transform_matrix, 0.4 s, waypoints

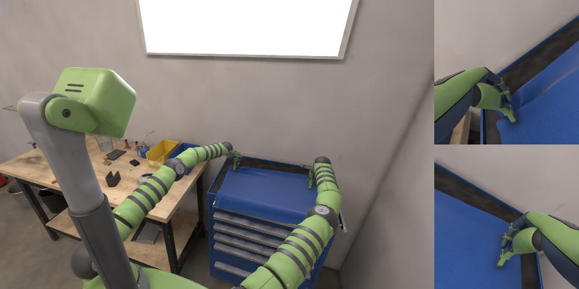R 892 -470 979, 3 0 -100, 99 -10 3, 27, tips 15 17 147, 23 59 144, 6 58 144. L 921 -4 982, 12 -1 -99, -99 10 -12, 30, tips 16 -16 147, 23 -60 144, 6 -60 144. Camera -174 -262 1761, 83 29 -48, 33 -94 -1
right matrix: 0.104 0.994 0.031 0.892 0.995 -0.104 0.000 -0.470 0.003 0.030 -1.000 0.979; gripper: 0.027; thumb: 0.015 0.017 0.147; index: 0.023 0.059 0.144; middle: 0.006 0.058 0.144
left matrix: -0.102 -0.988 0.119 0.921 -0.995 0.102 -0.011 -0.004 -0.001 -0.120 -0.993 0.982; gripper: 0.030; thumb: 0.016 -0.016 0.147; index: 0.023 -0.060 0.144; middle: 0.006 -0.060 0.144

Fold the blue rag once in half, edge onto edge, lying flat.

right matrix: 0.102 0.989 0.110 0.923 0.995 -0.102 -0.014 -0.469 -0.002 0.111 -0.994 0.979; gripper: 0.040; thumb: 0.015 0.008 0.145; index: 0.023 0.065 0.144; middle: 0.006 0.065 0.144
left matrix: -0.109 -0.949 0.296 0.954 -0.994 0.105 -0.030 -0.004 -0.003 -0.298 -0.955 0.984; gripper: 0.038; thumb: 0.015 -0.010 0.146; index: 0.023 -0.063 0.144; middle: 0.006 -0.063 0.144
